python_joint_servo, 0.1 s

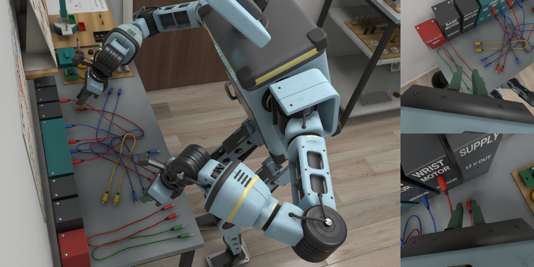R joints 76 44 -58 111 34 -87 66, 562 -248 54, 50 -11 -86, -20 -98 0, 20. L joints 100 75 -68 127 84 -67 10, 470 278 182, 36 -33 -87, -67 -74 0, 23. Torso joints 386. Base. Camera 668 898 1110, -32 -62 -72, -94 33 13
right.servo_j([1.330, 0.773, -1.020, 1.944, 0.600, -1.527, 1.158])
right.gripper.move(0.020)
left.servo_j([1.746, 1.305, -1.190, 2.218, 1.460, -1.170, 0.167])
left.gripper.move(0.023)
torso.move(0.386)
base.move(0.000, 0.000, 0.000)

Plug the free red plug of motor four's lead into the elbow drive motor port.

right.servo_j([1.297, 0.767, -1.032, 1.921, 0.566, -1.490, 1.164])
right.gripper.move(0.017)
